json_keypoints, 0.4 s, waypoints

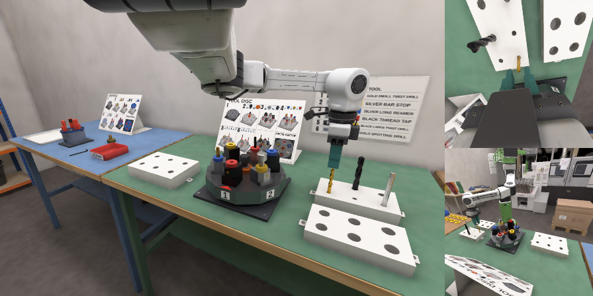R 650 -439 144, 0 0 -100, -71 71 0, 24. Base. Camera 188 6 415, 91 -21 -36, -24 -97 -4
{"arm": {"points": [649.8, -439.1, 263.6, 665.6, -454.8, 143.6, 634.7, -423.8, 143.5]}, "base": [0.0, 0.0, 0.000]}

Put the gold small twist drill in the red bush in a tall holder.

{"arm": {"points": [650.6, -438.4, 227.3, 666.4, -454.2, 107.4, 635.5, -423.1, 107.2]}, "base": [-0.1, -0.1, 0.000]}
